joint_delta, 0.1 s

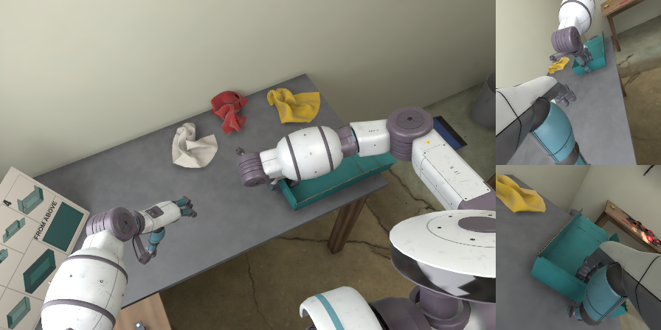R joints 107 6 -99 88 68 -115 164, 660 90 781, 0 0 -100, 15 -99 0, 36, tips 21 30 153, 30 86 155, 6 86 155. L joints 62 100 -44 116 121 -48 -51, 533 471 934, 0 0 -100, -56 83 0, 119, tips 22 20 148, 30 -137 150, 6 -137 151. Torso joints 402. Base. Camera 47 354 2007, 51 -12 -85, -29 -96 -4

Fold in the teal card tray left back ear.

R504500500502505499501502t500498500i499502500m500502500 Lt500501500i500500500m500500500 B500500500
